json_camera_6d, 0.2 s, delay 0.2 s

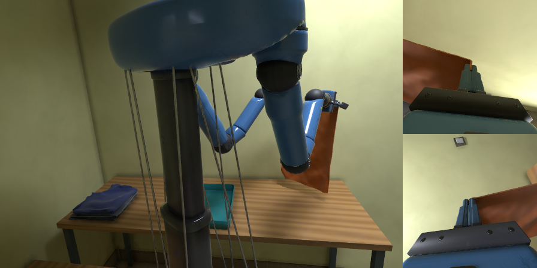R 640 -143 1194, 74 3 67, -14 98 10, 3. L 469 -183 1391, 75 3 66, 11 -99 -8, 3. Base. Camera 746, -7 -96 -25
{"right": {"position": [0.640, -0.143, 1.194], "rotation": [0.655, 0.169, -0.736, -0.138, 0.985, 0.104], "gripper": 0.003}, "left": {"position": [0.469, -0.183, 1.391], "rotation": [-0.652, -0.131, 0.747, 0.112, -0.991, -0.076], "gripper": 0.003}, "base": [0.000, 0.000, 0.000]}

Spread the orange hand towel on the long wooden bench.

{"right": {"position": [0.620, -0.105, 1.184], "rotation": [0.654, 0.166, -0.738, -0.196, 0.979, 0.046], "gripper": 0.000}, "left": {"position": [0.447, -0.144, 1.382], "rotation": [-0.653, -0.134, 0.745, 0.182, -0.983, -0.018], "gripper": 0.000}, "base": [0.000, 0.000, -0.001]}
